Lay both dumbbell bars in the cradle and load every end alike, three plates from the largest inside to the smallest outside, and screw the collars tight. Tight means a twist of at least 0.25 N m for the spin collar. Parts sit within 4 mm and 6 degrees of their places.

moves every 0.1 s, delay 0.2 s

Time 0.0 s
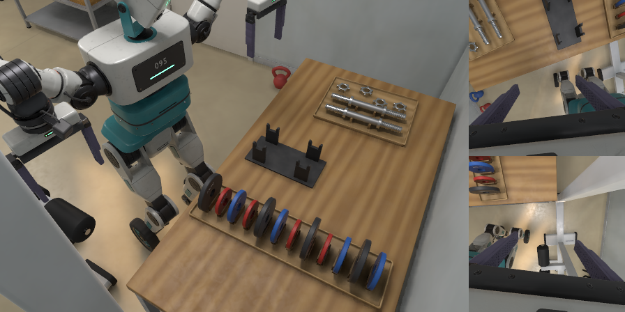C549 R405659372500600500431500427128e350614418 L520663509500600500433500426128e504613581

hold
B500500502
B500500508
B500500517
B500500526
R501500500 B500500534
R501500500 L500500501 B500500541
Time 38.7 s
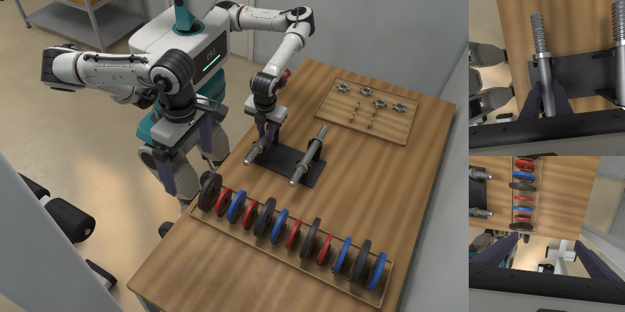C549 R470659378500600500448500414128e406613411 L523726466509599515587500450025e549652523

hold
L500496500500500500500
hold
hold
hold
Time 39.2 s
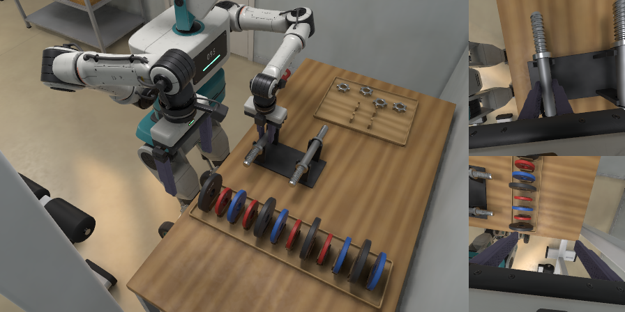C549 R470660377500600500448500414128e406613411 L523726466509598515587500450025e549652523

L500500500500500500521
hold
hold
hold
hold
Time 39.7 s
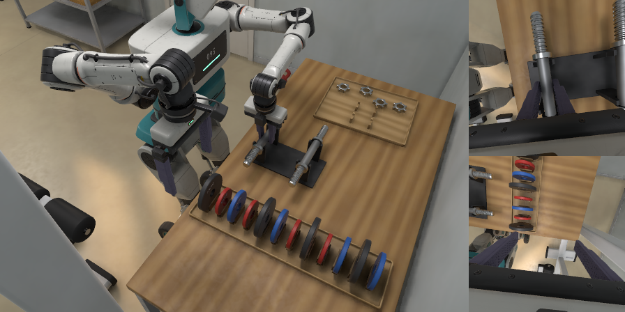C549 R470659378500600500448500414128e406613410 L523726466509598515587500450046e549652523

hold
hold
hold
hold
hold
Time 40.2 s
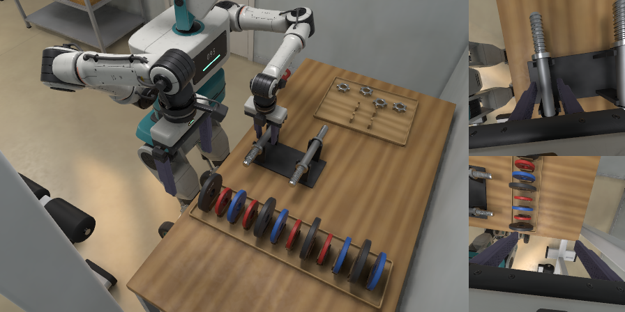C549 R470660378500600500448500414128e406613410 L523726466509598515587500450046e549652523

L500499500
L499493499
L499485497
L499476496
L499469496
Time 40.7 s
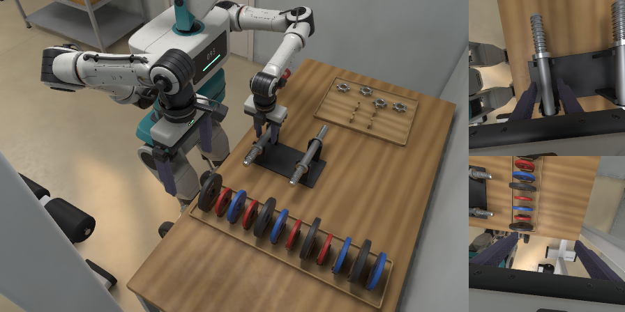C549 R470659378500600500448500414128e406613410 L522723465509598515587500450046e549651523

L498467498
L500468503499500499529
L505474515499501500500
L509482527499502501500
L513491537499502501500
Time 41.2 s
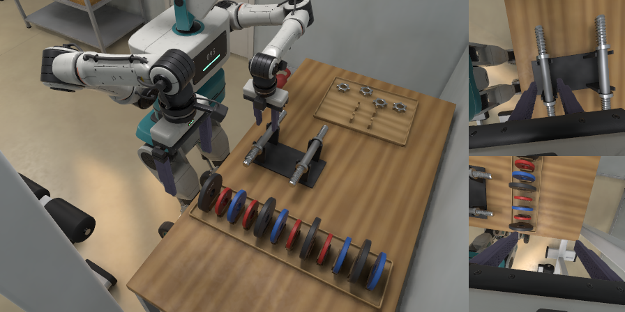C549 R470660377500600500448500414128e406613410 L523707467509599514586499449046e548643526

L515498544499501501500
L515501547499501501500
L515502547499502502500
L515502547500502502500
L515502548500502501500e507505553
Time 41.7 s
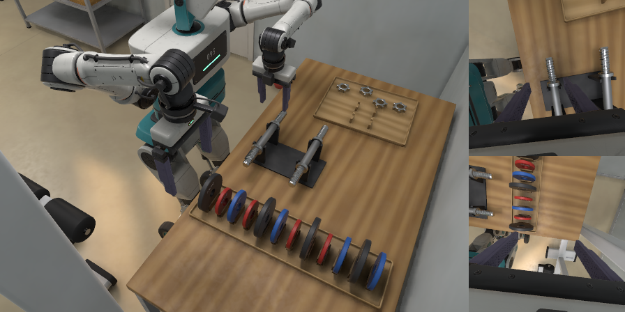C549 R470659378500600500448500414128e406613410 L531705491508599510584499446075e559643551

L516502548500502501500e502506556
L517502548500502501500e499511557
L518502548500501502500e494514557
L517502548499501502500e489514558
L515501548499502501500
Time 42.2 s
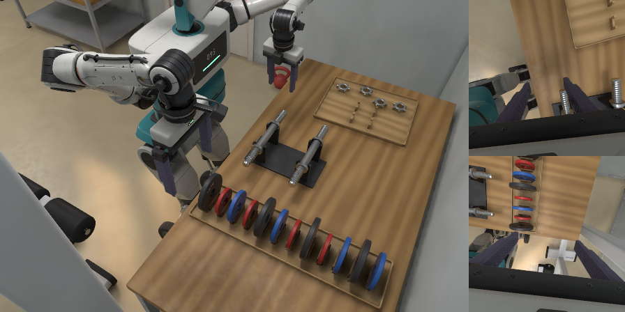C549 R470659378500600500448500414128e406613411 L540706517506600507583499444075e559649583

L515501548500502501500
L516502547500502501500
L518501547499502501500
L517501547
L516501547500501501500
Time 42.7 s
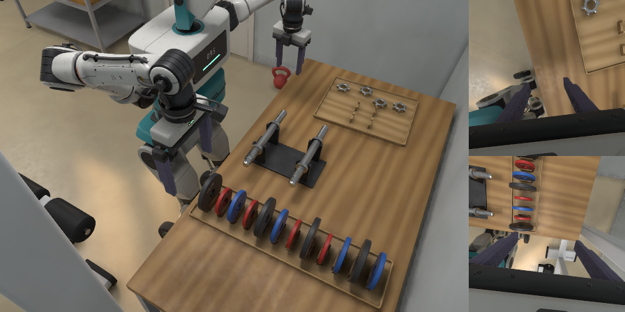C549 R470660377500600500448500414128e406613410 L549706544503600504580499440075e546659614

L516502547500502501500
L515502548499502501500
L515501548499502501500
L516501546e470515517
L515502542500501500500e476513512
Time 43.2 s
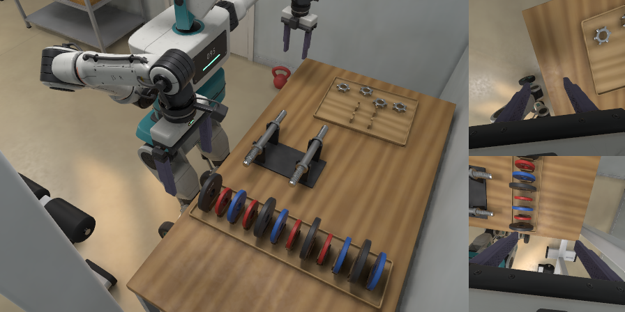C549 R470659378500600500448500414128e406613410 L558707570501600501578500438075e525667632

L512503537500502501500e480510509
L509501528
L507499519500501500500
L504499510
hold
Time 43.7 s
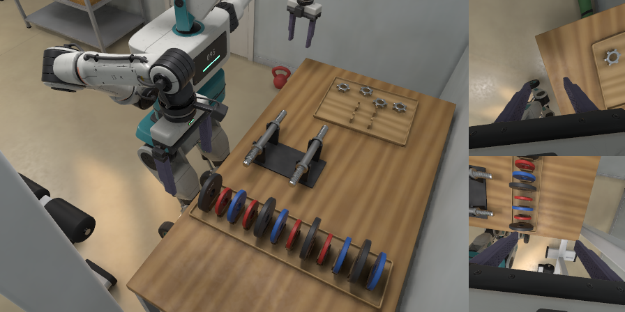C549 R470659378500600500448500414128e406613411 L564708588500600499576500435075e515672637

hold
hold
hold
B500500501
B500500510
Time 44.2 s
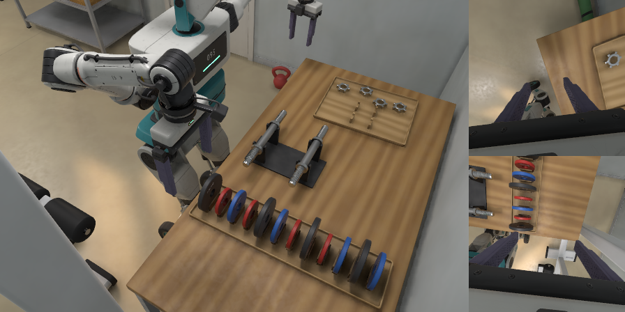C549 R470659378500600500448500414128e406613411 L564708589500600500576500435075e515672637

B500500526
R501500501 B500500543
L500501501 B500500555
R501500501 B500500561
R501500500 L500500501500499500500 B500500559
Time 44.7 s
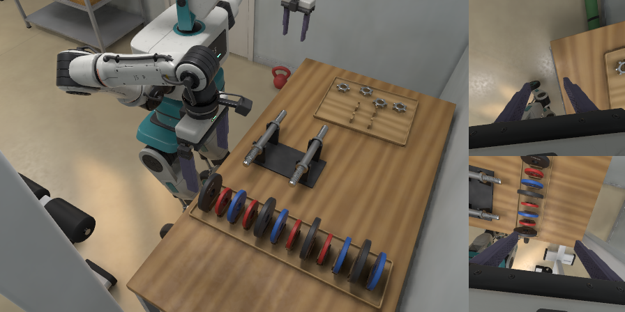C549 R487660382500600500459500409128e420613407 L555708603500600500584500445075e501672645

B500500551
L500500500500500500500 B500500537
R499500499 L500500499 B500500519
hold
R498500499 L501499498
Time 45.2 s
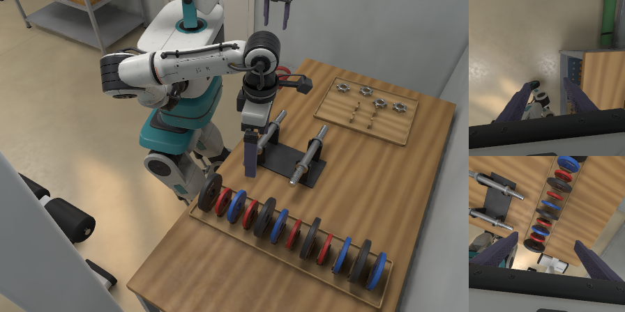C549 R509659391500600500475500403128e439613404 L540708620500600500592499460075e479672652

L501500499
R500500500
hold
hold
hold
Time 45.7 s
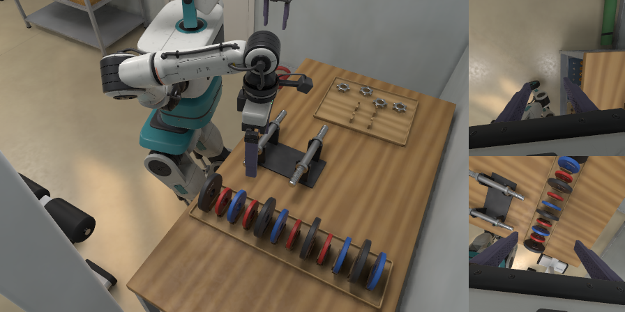C549 R509659390500600500474500403128e439613404 L540708620500600500592500460075e479672652

hold
R498500499
R494500497500499500500
R490500495499498500500e490501500
R486500493499498499500e486500502
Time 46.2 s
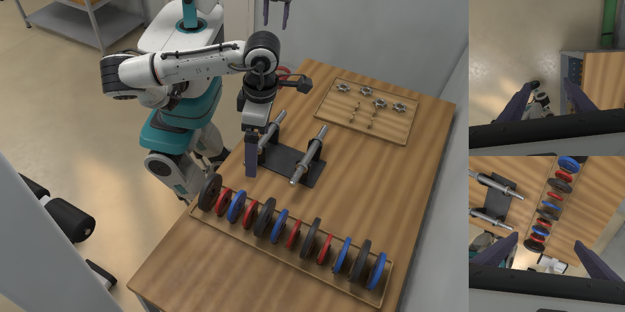C549 R508659390500600500475500403128e438614404 L540708620500600500592500460075e479672652

R483501492499498499500e483501501
R480502491499497500500e482503500
R477503490500496500500e480505500
R475505491500495500500e477507500
R473507491500494500500e474508500
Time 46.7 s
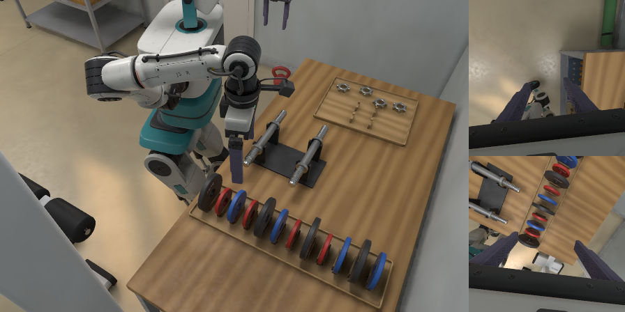C549 R498660385501600499480499402128e428615404 L540708620500600500592500460075e479672652

R471510492500493499500e473510500
R471513493501492499500e472513500
R471516495502491500500e473516499
R473518497502490500500e474518499
R475521500503489499500e475521499
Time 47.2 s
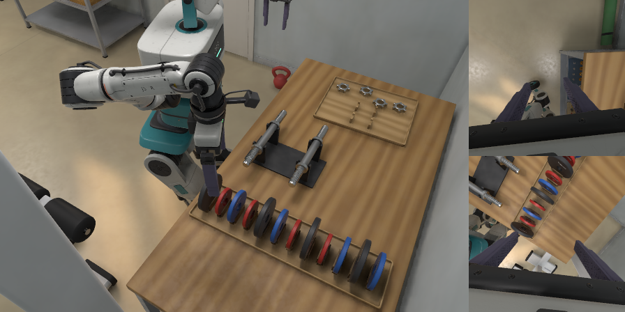C549 R482667381504600501495501400128e412622404 L540708620500600500592500460075e479672652

R477523503503488498500e476523498
R480525506503486498500
R484526508504485498500
R488526510504484498500e485527496
R492526513503483497500e488529495
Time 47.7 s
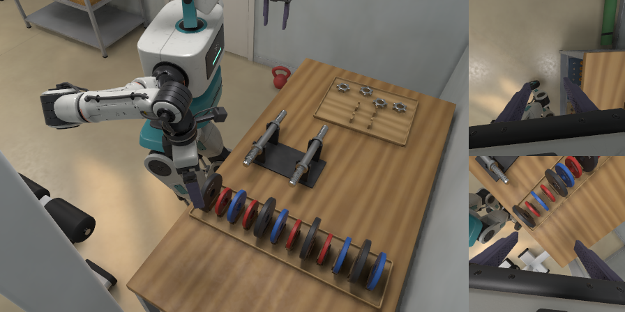C549 R470680383508599508520506402128e399636403 L540708620500600500592500460075e479672652

R495526515503482497500e490529495
R498524516503482497500e493527495
R500522516502482496500e496526495
R503520517502482496500e498526494
R504518517501483496500e500524494
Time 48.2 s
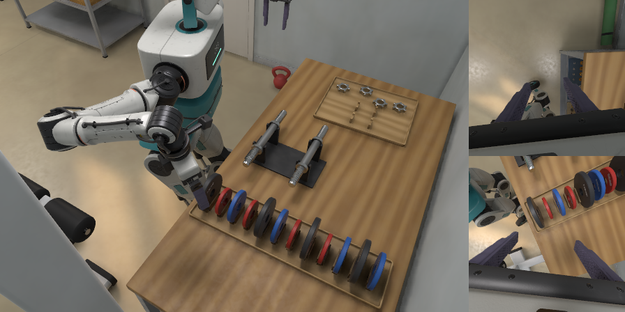C549 R468694391510598516553509415128e393652400 L540708620500600500592500460075e479672652

R505516517501483496500e501521495
R505513516501484496500e502519495
R505511514500486497500e503517495
R505509512500487497500e503513496
R504508511500489497500e503513497
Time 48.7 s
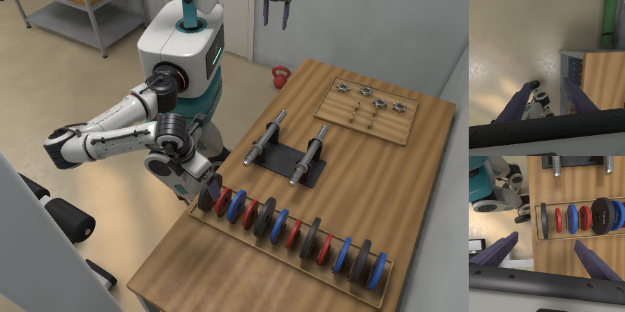C549 R471702400512597521577504436128e394663398 L540708620500600500592500460075e479672652

R504505509499491497500e503510497
R503504507499493498500e503507498
R502503505500495499500e501504498
R501502504e501503499
hold
